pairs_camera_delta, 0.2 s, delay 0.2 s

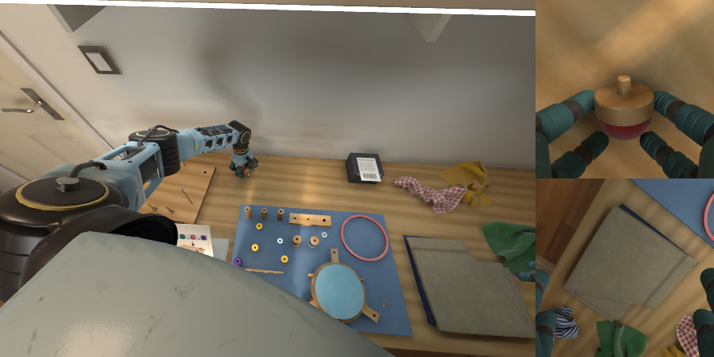R 542 225 361, 0 53 85, -52 -72 46, 112, tips 19 -66 131, 19 66 131, -19 66 131, -19 -66 131. L -101 -38 882, 0 54 84, -75 56 -36, 38, tips 18 27 131, 19 -28 131, -19 -21 130, -19 21 130. Base. Head 29 57. Camera 749, 0 -54 -84

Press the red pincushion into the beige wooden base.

R: position x=+0 y=+0 z=+0 index index_x=+0 index_y=+0 index_z=+0 ring ring_x=+0 ring_y=+0 ring_z=+0 | L: position x=+6 y=+6 z=-1 rotation rx=-0.1 ry=+0.1 rz=-0.1 grip=-15 thumb thumb_x=+0 thumb_y=-5 thumb_z=-1 index index_x=+0 index_y=+8 index_z=-1 middle middle_x=+0 middle_y=+0 middle_z=+0 ring ring_x=+0 ring_y=+0 ring_z=+0 | base forward=+0 left=+0 turn_left=+0.0 | head pan=+0.0 tilt=-0.1
